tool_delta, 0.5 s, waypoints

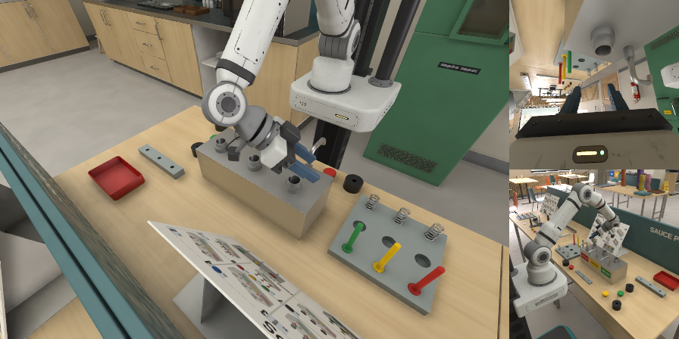R 114 339 353, 77 63 -5, 6 1 100, 50. Base. Camera 556, -1 70 72, 100 2 0

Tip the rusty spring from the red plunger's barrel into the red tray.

R549524503508478507500 B500500500
